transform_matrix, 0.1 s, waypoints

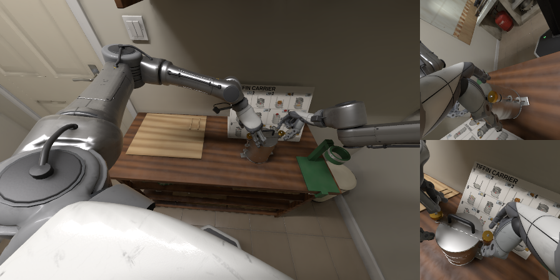R 659 -84 175, -19 29 -94, 85 53 -1, 32, tips 13 18 134, 16 83 135, 7 47 80, -10 44 71. L 576 45 175, 29 -18 -94, 52 86 0, 104, tips 9 10 133, 26 -112 135, 7 -112 135, -11 -44 71. Base. Head 25 51. Camera 126 32 655, 57 27 -78, 43 -90 0
right matrix: -0.500 0.846 -0.188 0.659 0.795 0.534 0.288 -0.084 0.344 -0.006 -0.939 0.175; gripper: 0.032; thumb: 0.013 0.018 0.134; index: 0.016 0.083 0.135; middle: 0.007 0.047 0.080; ring: -0.010 0.044 0.071
left matrix: -0.803 0.518 0.295 0.576 0.487 0.855 -0.177 0.045 -0.344 0.001 -0.939 0.175; gripper: 0.104; thumb: 0.009 0.010 0.133; index: 0.026 -0.112 0.135; middle: 0.007 -0.112 0.135; ring: -0.011 -0.044 0.071
base: 0.000 0.000 0.000
head: 0.440 0.890

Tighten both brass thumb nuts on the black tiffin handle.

right matrix: -0.492 0.851 -0.185 0.659 0.801 0.525 0.288 -0.084 0.342 -0.006 -0.940 0.174; gripper: 0.035; thumb: 0.013 0.015 0.134; index: 0.017 0.088 0.136; middle: 0.006 0.047 0.084; ring: -0.010 0.044 0.070
left matrix: -0.796 0.529 0.294 0.576 0.498 0.849 -0.178 0.045 -0.344 0.005 -0.939 0.175; gripper: 0.103; thumb: 0.008 0.010 0.133; index: 0.025 -0.112 0.135; middle: 0.007 -0.113 0.135
base: 0.001 0.000 -0.001
head: 0.436 0.886
